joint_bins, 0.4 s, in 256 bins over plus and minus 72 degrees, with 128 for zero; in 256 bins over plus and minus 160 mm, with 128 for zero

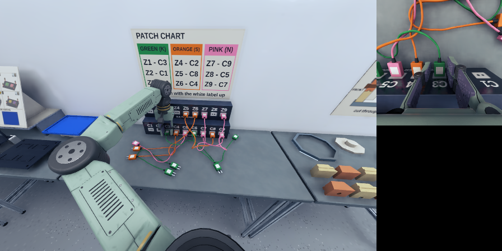R joints -76 98 82 88 82 98 155, 698 292 904, 0 0 -100, -21 98 0, 36. Torso joints 619. Base. Camera 238 26 1360, 75 23 -62, 30 -95 0

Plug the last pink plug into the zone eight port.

129 136 122 123 121 135 116 77 128 128 128 128
